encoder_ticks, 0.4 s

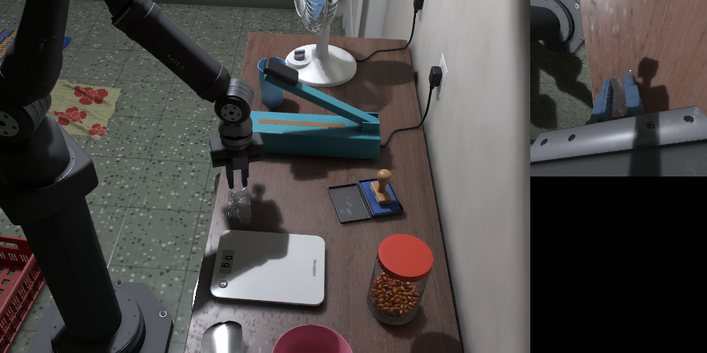R joints -43 35 101 0 45 71, 370 321 856, 0 0 -100, 47 88 0, 20. Camera 1104 -221 1759, -55 46 -70, 64 77 0
1563,2441,3192,2044,2560,2854,20

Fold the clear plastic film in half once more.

1563,2465,3195,2044,2534,2853,20
